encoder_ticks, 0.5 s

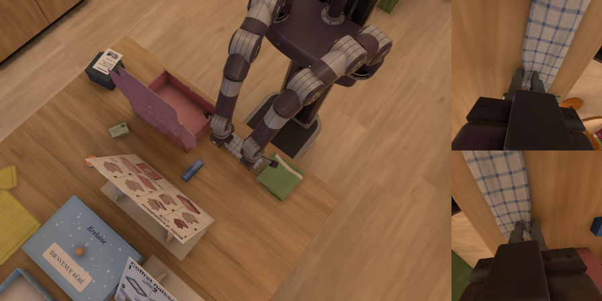R joints -15 71 11 68 2 36 -77, 503 -65 14, -10 0 -100, 100 0 -10, 20. L joints -13 67 19 64 2 36 -79, 502 80 14, -10 0 -100, -100 0 10, 21. Torso joints 811. Base. Camera 968 264 1355, -31 -20 -93, -63 78 4
1876,2856,2174,2819,2074,2453,1176,20,1898,2810,2263,2773,2075,2454,1153,21,811,0,0,2048

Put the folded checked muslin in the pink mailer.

1878,2872,2163,2801,2085,2499,1165,9,1900,2827,2251,2758,2087,2498,1143,8,811,0,0,2048
